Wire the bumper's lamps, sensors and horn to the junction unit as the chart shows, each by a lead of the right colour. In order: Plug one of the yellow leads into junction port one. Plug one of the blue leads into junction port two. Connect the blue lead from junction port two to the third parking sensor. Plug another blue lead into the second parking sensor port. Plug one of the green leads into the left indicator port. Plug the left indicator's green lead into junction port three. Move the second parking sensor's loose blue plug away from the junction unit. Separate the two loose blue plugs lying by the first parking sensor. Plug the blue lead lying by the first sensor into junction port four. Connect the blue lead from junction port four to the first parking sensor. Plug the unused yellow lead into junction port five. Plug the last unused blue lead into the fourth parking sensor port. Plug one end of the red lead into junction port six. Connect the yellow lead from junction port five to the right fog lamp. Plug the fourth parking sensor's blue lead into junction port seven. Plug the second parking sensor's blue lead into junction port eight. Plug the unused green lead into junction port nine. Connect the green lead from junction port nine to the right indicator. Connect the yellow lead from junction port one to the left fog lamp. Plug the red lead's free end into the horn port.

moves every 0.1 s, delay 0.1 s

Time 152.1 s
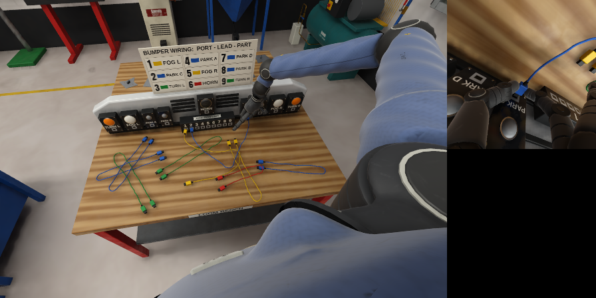C553 R536702462489597523423506437064t500484675i515626655m485517678e619561384 E470553

hold
R500498498
R501498498
hold
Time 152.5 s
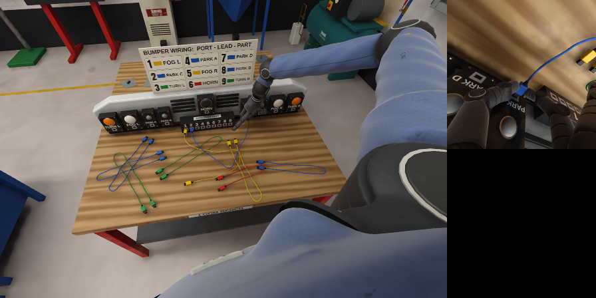C553 R536702462489597523423506437064t500484675i515626655m485517678e619561384 E470553

R500498498
hold
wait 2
R498497505
R498497510500500499500
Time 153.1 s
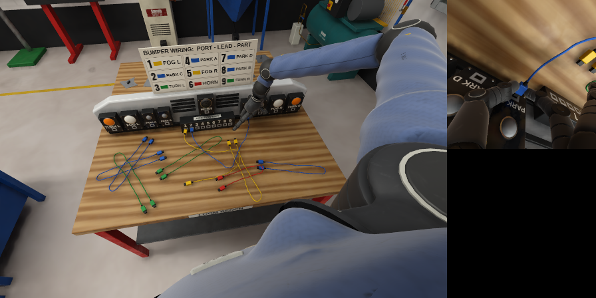C553 R536702462489597523423506437064t500484675i515626655m485517678e620561383 E470553

R498498508
R498498503
Rt500498503m500495500
R499498502500500500500t500496505m500492500
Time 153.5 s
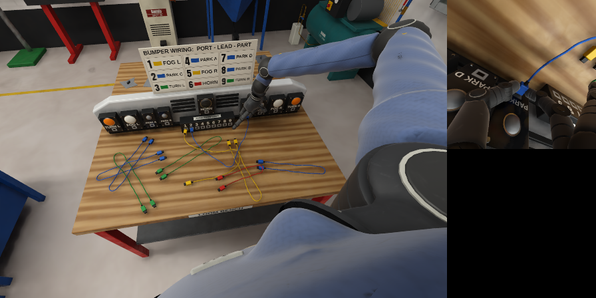C553 R536701465490597523423507437064t500485675i515626655m485518678e618561385 E470553

Rm500491500
Rt500498503m500489499
Rt500502500m500489497
Rt500505496m500490495
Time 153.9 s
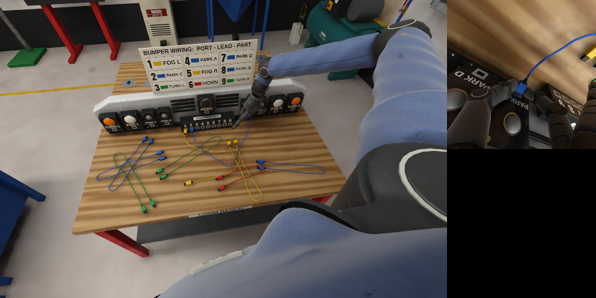C553 R535701465490597524422507438067t500480680i515626655m485514680e618561385 E470553

Rt500489499m500507500
Rt500491498m500510500
Rt500489499m500512502
Rt500487499m500505501
